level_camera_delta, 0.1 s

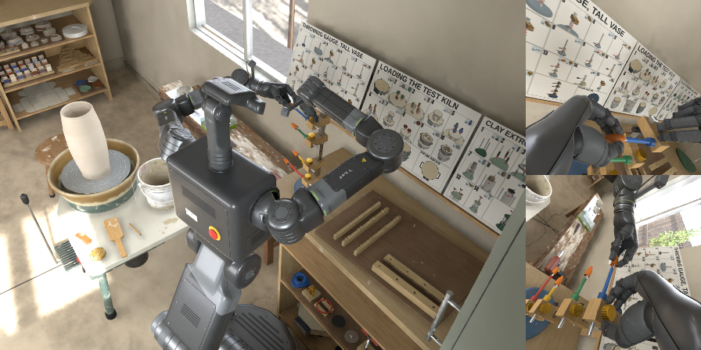R 176 924 1325, 42 89 17, -40 1 92, 23, tips 15 28 124, 24 68 125, 6 65 125, -9 42 57, -22 41 52. L 107 950 1439, 52 31 -79, -84 0 -55, 8, tips 15 -35 125, 23 -57 126, 6 -59 125, -10 -43 56, -22 -41 51. Base. Camera 1315, 0 67 74, 100 0 0

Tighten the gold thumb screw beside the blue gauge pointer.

R502500500500451500502t500499500i500499500m500501500r500500500l501500500 L501500500500500500492t502487496i499507497m500506498r500500500l500500501 B500500500
